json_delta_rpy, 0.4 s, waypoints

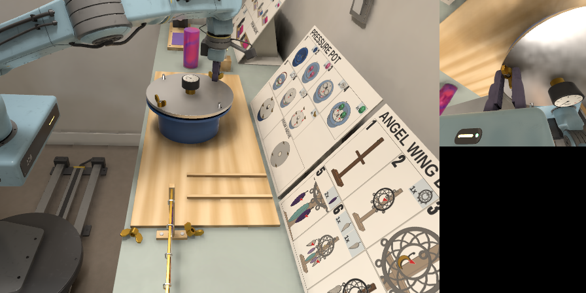R 655 120 137, 0 0 -100, -23 -97 0, 14. Base. Camera 565 -737 549, 11 79 -60, 99 -8 8

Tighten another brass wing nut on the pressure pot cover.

{"arm": {"position": {"x": -1.4, "y": -0.7, "z": -0.5}, "rotation": {"roll": 0.0, "pitch": 0.1, "yaw": -17.7}, "grip": 0.01}, "base": {"forward": 0.0, "left": 0.2, "turn_left": 0.0}}
